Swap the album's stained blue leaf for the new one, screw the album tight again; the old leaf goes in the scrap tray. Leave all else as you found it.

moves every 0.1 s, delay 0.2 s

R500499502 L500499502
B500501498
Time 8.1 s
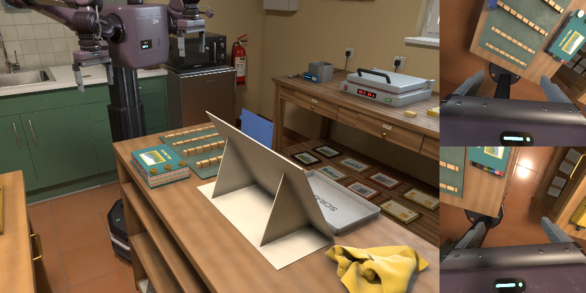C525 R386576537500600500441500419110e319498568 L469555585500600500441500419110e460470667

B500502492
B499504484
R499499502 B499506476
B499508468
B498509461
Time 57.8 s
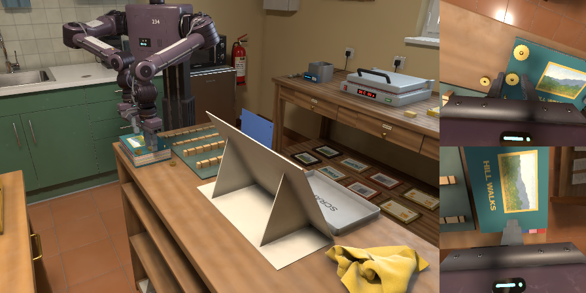C525 R409633567509598485414500449000e343540615 L431633529500600500440500580033e482535575

L499499502500557500500
L499499502500558500500
L500498502499558500500
L500498501499557500500e496498500
L500499502500558500500e498506499
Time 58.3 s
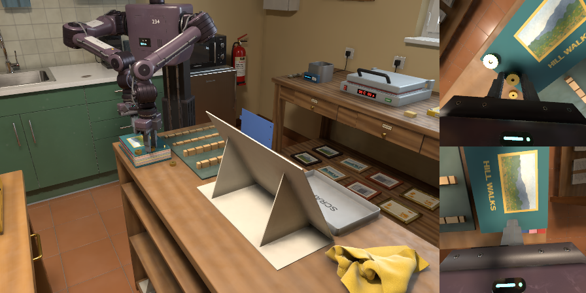C525 R409633567509598485414500449000e343540615 L431633529500600500555500583033e479527575

L500500502500558500500e498506499
L500500501500557500500
L500500502500557500500e494500500
L499498501500558500500e498504499
L500498502500558500500e498504499
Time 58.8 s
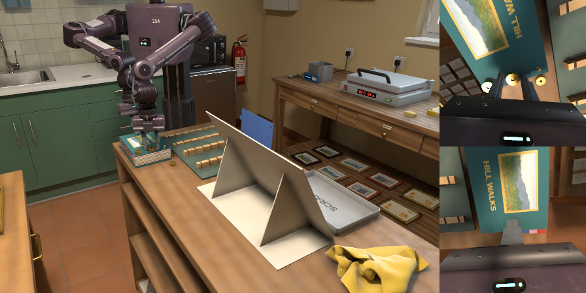C525 R409633567509598485414500449000e344540615 L432633529500600500600500499033e479527575

L500499502500557500500e496500500
L500500502500557500500e495501500
L499498501500558500500e498504499
L499498501499558500500e498504499
L500500502500558500500
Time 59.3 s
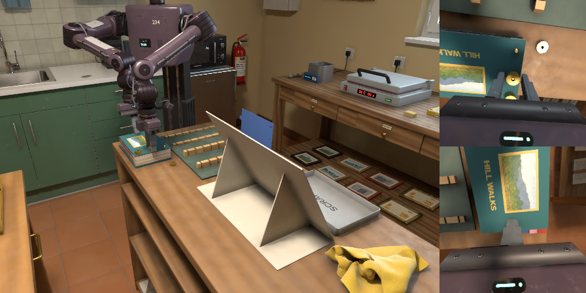C525 R409632567509598485414500449000e343540615 L431633529500600500532500405033e480528575

L500499502500558500487e494499500
L499498502500558500500
L500499502500549500500
L499498501500508500500
L500499501500464500500
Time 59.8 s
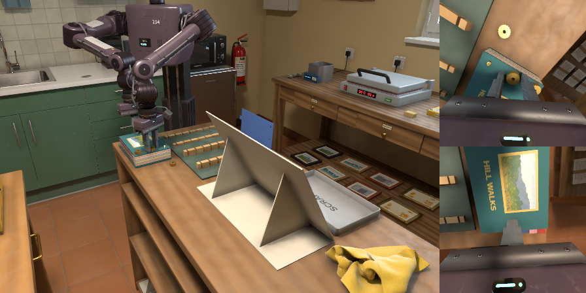C525 R409633567509598485414500449000e343540615 L431633529500600500433500426024e478525575

L500499501499445500500
L500499501500442499500
L500499502500442500500
L500499502499442500500
L500499502500442500500
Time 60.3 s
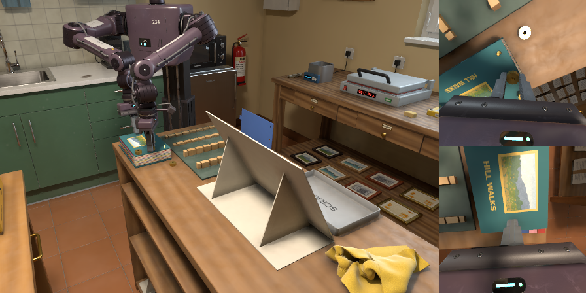C525 R409633567509598485414500449000e343540615 L431633529500600500507500400024e480530575

L500499502500442500500
L500499502500443500500
L499499503500443500500e497508500
L499499503500442500500e496503500
L499499503500443500500e494501498
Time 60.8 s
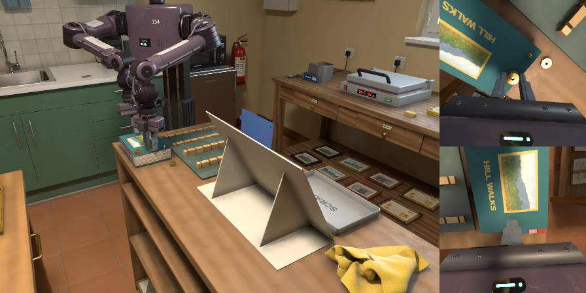C525 R409633567509598485414500449000e343540615 L431633528500600500596500473024e484537575

L499499503500443500500e495502499
L499499503500442500500e495502499
L499499503500442500500e494501498
L499499503500443500500e495502499
L499499502500443500500e494500499
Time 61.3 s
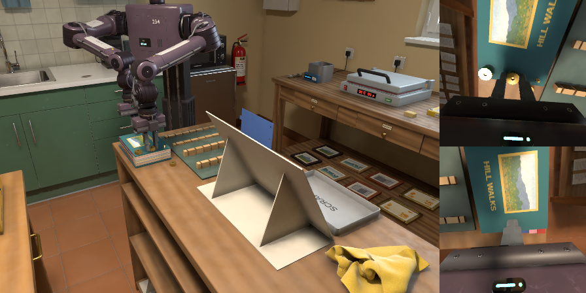C525 R409633567509598485414500449000e343540615 L432633528500600500574500567024e484538575

L498499502500442500500
L498499502500442500500e495503500
L498499502500442500500e494498500
L498499502500442500500e495501500
L498499502500443500500e495501500
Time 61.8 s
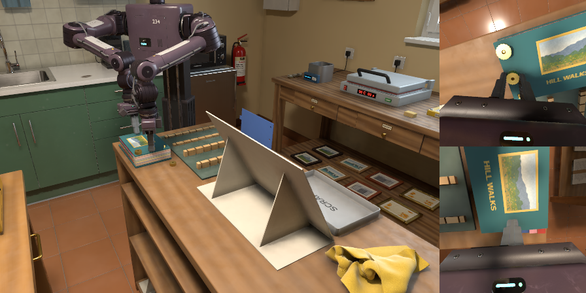C525 R409633567509598485414500449000e343540615 L432633529500600500473500596024e484538575

L499499502500443500500e496502500
L499499501499442500514e497504500
L499499501500442500509
L499499501500446501500e498508500
L499499501499467500500
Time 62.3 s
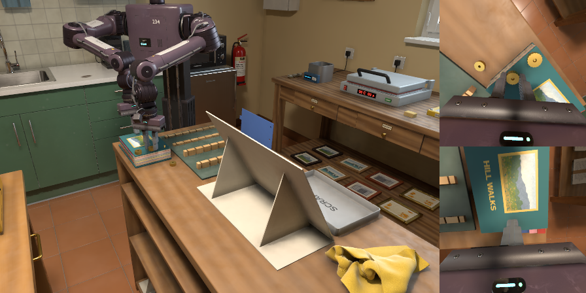C525 R409633567509598485414500449000e343540615 L431633529500600500400500507026e484539575

L500499502500489500500
hold
hold
hold
hold
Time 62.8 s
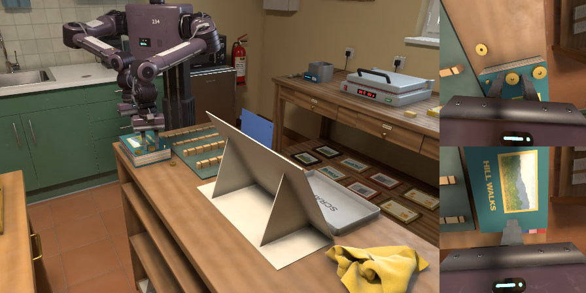C525 R409633567509598485414500449000e343540615 L431633529500600500403500478033e484540575

L499499502499524500500
L499499502499549500500
L500499502500557500500
L500499501500558500500e491488498
L500498501500558500500
L499498502500558499500
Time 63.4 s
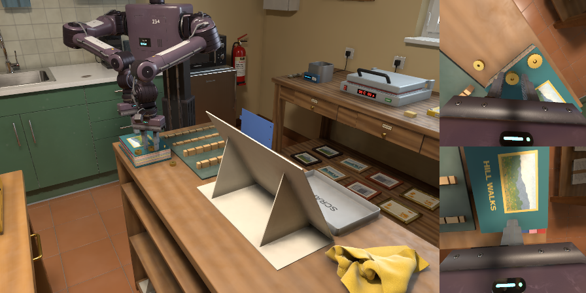C525 R409633567509598485414500449000e343540615 L431633529500600500407500536033e484538575

L499499502499558499500
L500499502500557500500e492487499
L500499502500557500500
L499499501500557500500
L500499501500558500500e494498500
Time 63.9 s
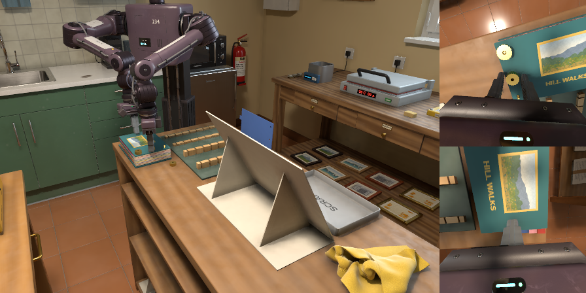C525 R409632567509598485414500449000e343540615 L431633529500600500503500600033e480529575

L500498501500558500500e497501500
L500499502500557500500e498503499
L499499502500557500500e496502499
L500500502500558500500e497502499
L500499502500558500500e496501500
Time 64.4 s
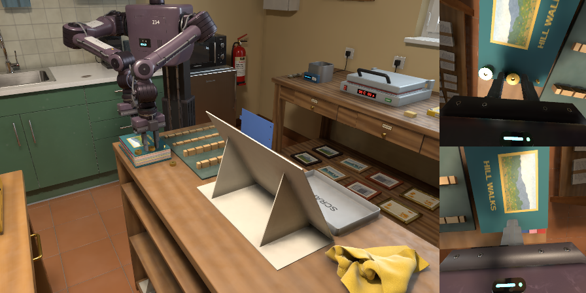C525 R409632567509598485414500449000e343540615 L431632529500600500586500552033e480528575

L500498501499557500500e496500500
L499499501500557500500e498505499
L499498501500558500500e496504499
L500500502500558500500e495500500
L500499502500558500500e496500500
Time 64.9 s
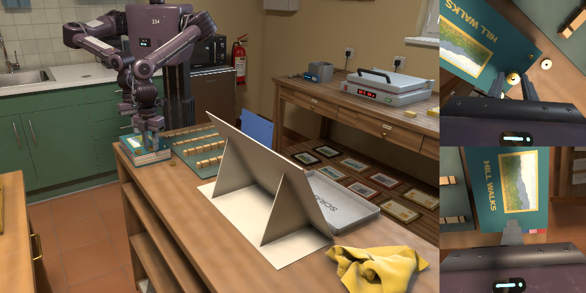C525 R409632567509598485414500449000e343540615 L431632529500600500584500446033e480528575

L500499502500558500500e498504499
L500499502500557500500e497504499
L500500502500557500487
L499499502500558500500
L499497501500550500500
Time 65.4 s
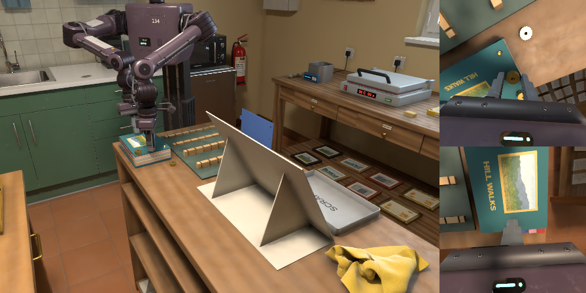C525 R409633567509598485414500449000e343540615 L432633529500600500478500402033e479527575

L499499501500508500500
L500499501500464500500
L500499501500445500500
L500499502500442500500
L500499502500442500500
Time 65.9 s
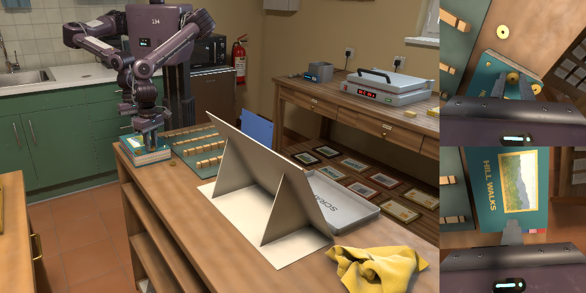C525 R409633567509598485414500449000e343540615 L431633529500600500453500412025e479526575

L500499502500442500500
L500499502500442500500
L500499502500442500500
L500499502500443500500
L500499503500442500500e498508500
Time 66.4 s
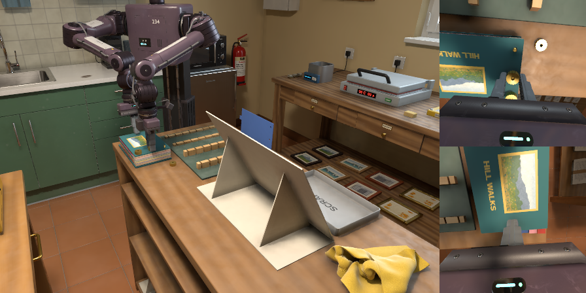C525 R409633567509598485414500449000e343540615 L431633528500600500559500419025e483534575

L499499503500442500500
L499499503500443500500e495503499
L499499503500443500500e494500499
L499499503500442500500e494501498
L499499503500442500500e494501498
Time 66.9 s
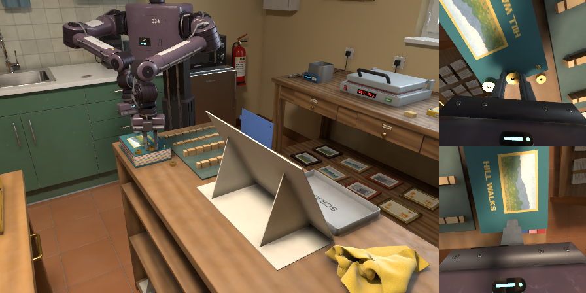C525 R409633567509598485414500449000e343540615 L432633528500600500598500517025e484538575

L499499502500442500500e494502499
L499499502500442500500e494499500
L498499502500443500500
L498499502500443500500e495504500
L498499502500442501500e495499498
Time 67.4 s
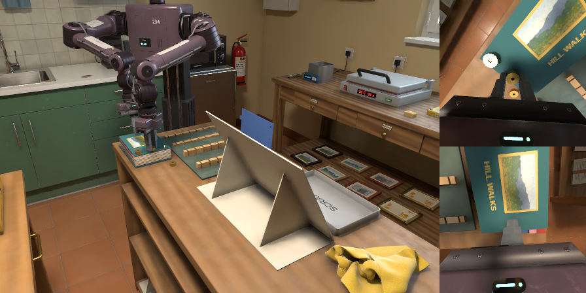C525 R409632567509598485414500449000e343540615 L432633529500600500527500596025e484537575

L498499502500442501500e496500499
L498499502500442500500e495501500
L498499501500443500500e495501501
L499499501499442500515e497503500
L499499501499442500509
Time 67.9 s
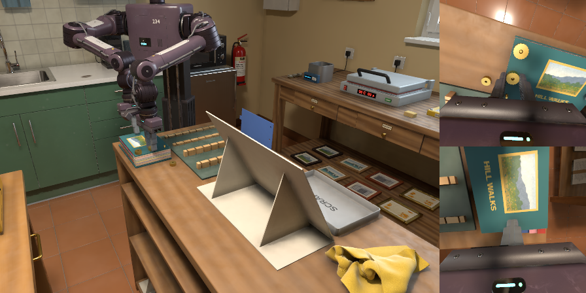C525 R409633567509598485414500449000e343540615 L432633529500600500419500559025e483537575

L499499501500450501500
L499499501500492501500e497499500
L499499501500536500500
L499499502500554500500
L500499502500557500500
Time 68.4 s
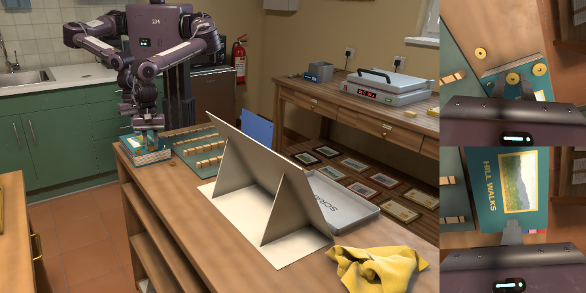C525 R409632567509598485414500449000e343540615 L431632529500600500400500505034e483538575

L500499501499558500500e493488498
L500498501499558500500
L500498502500558500500
L500499502500558500500
L500499502500558500500e489487500
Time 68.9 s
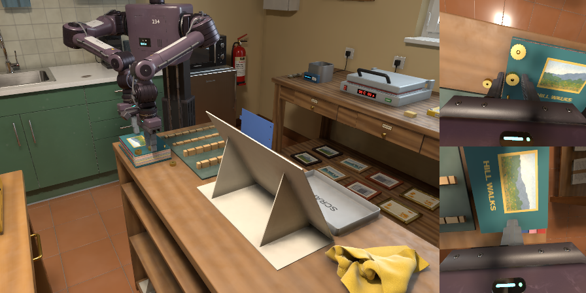C525 R409633567509598485414500449000e343540615 L431633529500600500449500586034e482532575

L499498501500557500500e490491500
L499498501499557500500e495498500
L500499502499558500500e496502500
L500499502500558500500e496503499
L500499502500558499500e495503499
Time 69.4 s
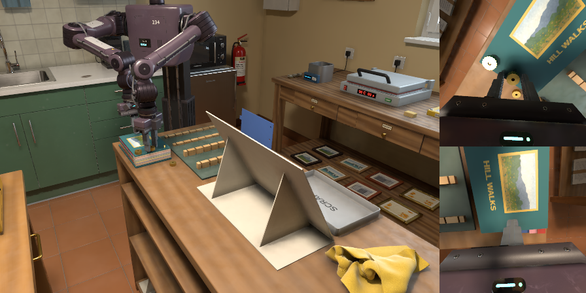C525 R409633567509598485414500449000e343541615 L431632529500600500555500584034e480527575

L500499501499558500500e496502499
L500500502500557500500e497503499
L500499501500557500500e495501500
L499500502500558500500e495502500
L499498501500558500500e497502499
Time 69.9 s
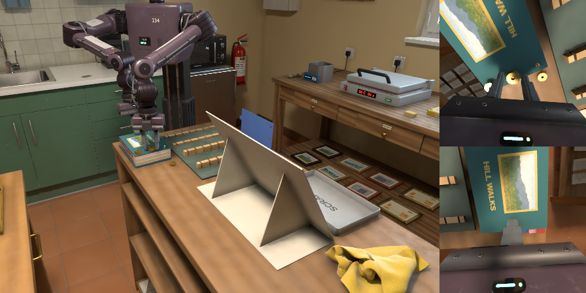C525 R409632567509598485414500449000e344539615 L431632528500600500599500487034e480527575

L499498502500557500500e496503499
L500500502500558500500e496501500
L500499502500558500500e496501500
L500498502500558500500e497502499
L500499502500557500487
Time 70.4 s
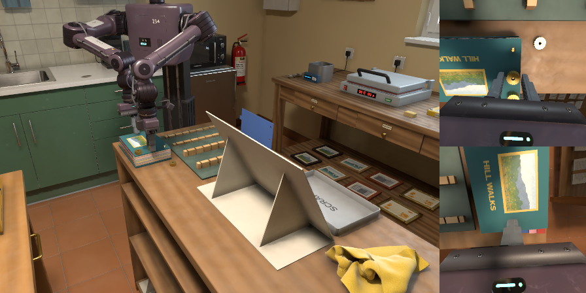C525 R409633567509598485414500449000e343540615 L431633529500600500532500405034e480527575

L500500501500558500500e491495500
L499499502500554500500
L499498502499533500500
L500498501499511500500
hold
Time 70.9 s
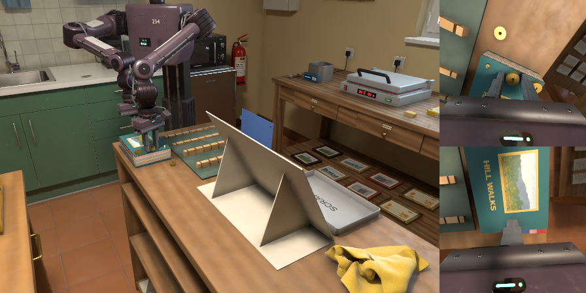C525 R409633567509598485414500449000e343540615 L431632529500600500427500432034e478524575

hold
hold
hold
L499499501500475500500
L499499502500450500500
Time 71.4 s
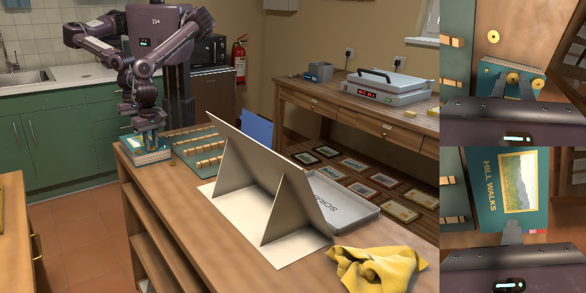C525 R409633567509598485414500449000e343540615 L431632529500600500424500435024e478523575

L499499502500443500500
L499499502500442500500
R499499502 L499499502500442500500
L499499502500443500500
L499499502500442500500
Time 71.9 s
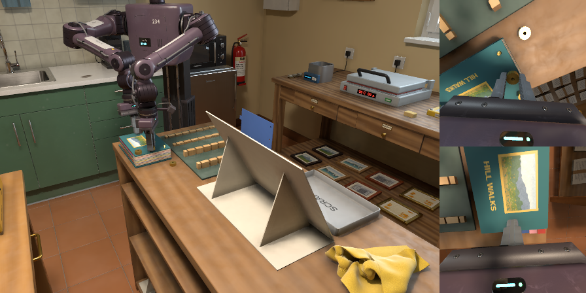C525 R409633567509598485414500449000e343540615 L431632529500600500518500402024e481531575

L499499502500442500500
L499499502500443500500
L499499502500443500500e497506501
L499499502500442500500
L499499502499442500500e496501499
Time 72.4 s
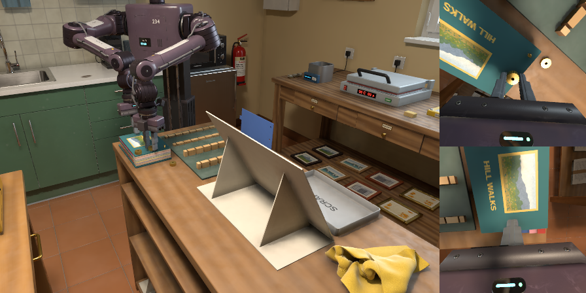C525 R409632567509598485414500449000e343540615 L432632529500600500596500473024e483537575

L499499502499442500500e496500499
L499499502500443500500e495502499
L499499502500443500500e495500500
L499499502500442500500e496500501
L499499502500442500500e495500500
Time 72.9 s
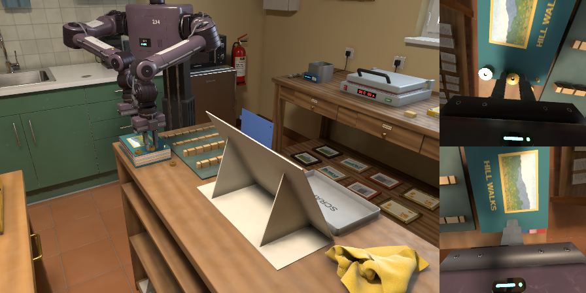C525 R409633567509598485414500449000e343540615 L432632529500600500575500567024e484537575

L499499502500442500500e495502499
L499499502500442500500e497503501
L499499502500442500500e495501499
L499499502500443500500e496503500
L499499502499442500500e497501500
